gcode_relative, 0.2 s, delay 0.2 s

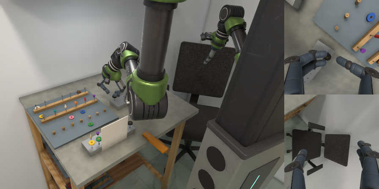R 430 -311 260, 73 -19 -65, 61 -23 76, 126, tips 0 -75 146, 12 74 147, -12 74 147. L 458 188 67, 0 0 -100, 64 77 0, 21, tips 0 19 129, 12 -19 131, -12 -19 131. Base. Camera -324 471 629, 72 -42 -55, -45 -89 9

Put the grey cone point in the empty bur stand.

T2 G91 G1 X-3.4 Y45.0 Z2.2
